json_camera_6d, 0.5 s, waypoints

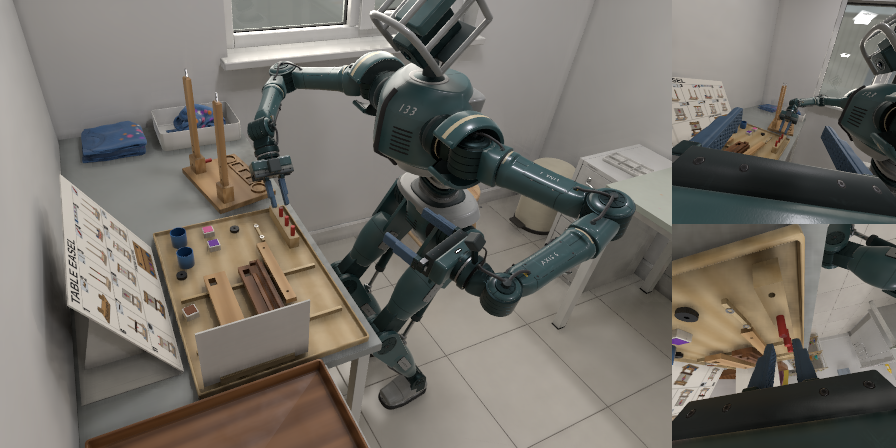R -154 -61 1352, 26 96 -6, 90 -22 37, 24. L 142 6 947, -70 -57 44, 70 -40 59, 110. Base. Camera 876, 6 -79 -61
{"right": {"position": [-0.154, -0.061, 1.352], "rotation": [-0.346, 0.152, 0.926, 0.901, -0.219, 0.373], "gripper": 0.024}, "left": {"position": [0.142, 0.006, 0.947], "rotation": [0.157, -0.720, -0.676, 0.700, -0.402, 0.590], "gripper": 0.110}, "base": [0.000, 0.000, 0.000]}

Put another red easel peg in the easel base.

{"right": {"position": [-0.154, -0.038, 1.373], "rotation": [-0.347, 0.152, 0.926, 0.901, -0.219, 0.374], "gripper": 0.024}, "left": {"position": [0.143, 0.006, 0.947], "rotation": [0.157, -0.720, -0.676, 0.700, -0.402, 0.590], "gripper": 0.110}, "base": [0.000, 0.000, 0.000]}
